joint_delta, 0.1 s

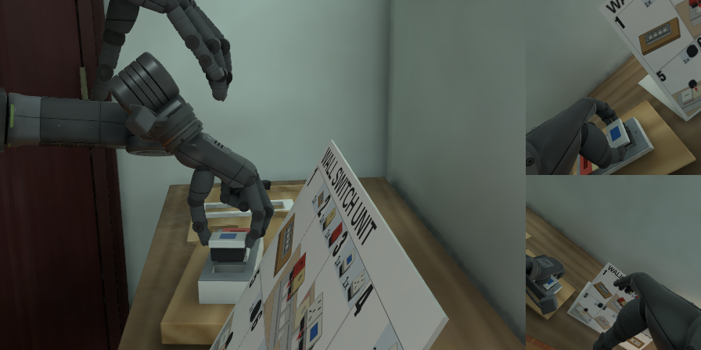R joints 134 45 -76 111 -87 102 -114, 435 -165 333, 0 0 -100, 100 0 0, 96, tips 15 -12 123, 21 106 124, 4 106 125, -13 107 122, -28 104 102. L joints 89 20 -68 112 50 -101 72, 495 6 111, 0 -2 -100, -99 12 0, 42, tips 14 -17 124, 24 -74 125, 6 -74 125, -10 -42 56, -22 -42 51. Torso joints 179. Base. Camera 507 -849 422, 4 97 -26, 100 -5 -3

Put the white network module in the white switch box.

L499499499499500497502485t501485497i499507499m500507498r500500500l500500500 B500500500
